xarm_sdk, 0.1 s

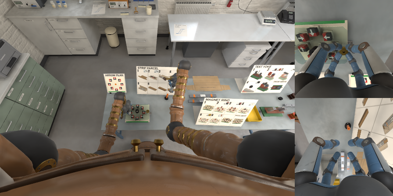R 627 -237 236, 0 0 -100, 71 -71 0, 46, tips 0 -32 179, 32 0 179, 0 33 179, -32 0 179. L 487 195 69, 0 -1 -100, -68 73 -1, 23, tips 0 21 179, 21 0 179, 1 -21 179, -21 0 178. Base. Head 0 63. Camera 99 0 1106, 45 0 -89, 0 -100 0
right.set_servo_cartesian([626.5, -237.1, 236.0, -179.8, -0.2, 45.0])
right.set_gripper_position(198)
right.move_thumb(0.0, -32.5, 178.5)
right.move_index(32.3, -0.2, 179.0)
right.move_middle(0.2, 32.7, 178.6)
right.move_ring(-32.5, 0.0, 179.3)
left.set_servo_cartesian([486.8, 194.7, 68.7, -179.7, -0.5, -137.0])
left.set_gripper_position(99)
left.move_thumb(0.0, 21.0, 179.0)
left.move_index(21.3, 0.3, 179.3)
left.move_middle(0.6, -21.5, 179.4)
left.move_ring(-21.4, -0.3, 178.2)
base.move(0.0, 0.0, 0.0)
head.move(-0.1, 63.0)

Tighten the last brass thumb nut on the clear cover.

right.set_servo_cartesian([626.5, -237.1, 236.1, -179.8, -0.2, 45.0])
right.move_index(32.2, -0.2, 179.0)
right.move_middle(0.2, 32.4, 177.9)
right.move_ring(-32.4, 0.0, 179.3)
left.set_servo_cartesian([486.7, 194.6, 68.2, -179.7, -0.6, -152.5])
left.set_gripper_position(35)
left.move_thumb(0.0, 12.2, 174.8)
left.move_index(8.1, 0.7, 172.9)
left.move_middle(1.8, -8.5, 173.3)
left.move_ring(-11.5, 0.8, 173.2)
base.move(0.0, -0.1, 0.0)
